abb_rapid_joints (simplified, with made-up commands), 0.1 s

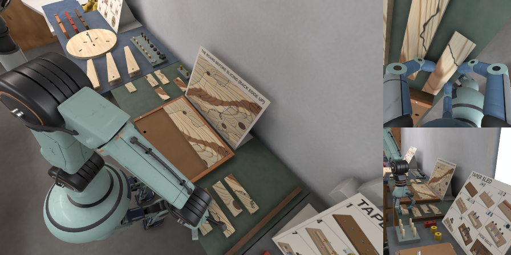R joints 49 6 122 16 43 113, 251 -280 1, 5 1 -100, -99 -12 -5, 43, tips 0 -32 133, 24 16 132, -24 16 132. Torso joints 139. Base. Camera 208 -352 693, 23 49 -84, 90 -44 0
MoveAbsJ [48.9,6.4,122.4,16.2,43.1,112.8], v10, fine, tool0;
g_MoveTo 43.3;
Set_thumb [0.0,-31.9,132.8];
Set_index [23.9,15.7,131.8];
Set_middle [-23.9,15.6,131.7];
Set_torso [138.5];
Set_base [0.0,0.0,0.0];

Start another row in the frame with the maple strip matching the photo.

MoveAbsJ [49.1,5.6,121.9,15.8,44.3,113.1], v40, fine, tool0;
g_MoveTo 28.8;
Set_thumb [0.0,-25.7,130.1];
Set_index [21.6,11.6,129.8];
Set_middle [-21.6,11.6,129.7];
Set_base [-0.1,0.0,0.0];
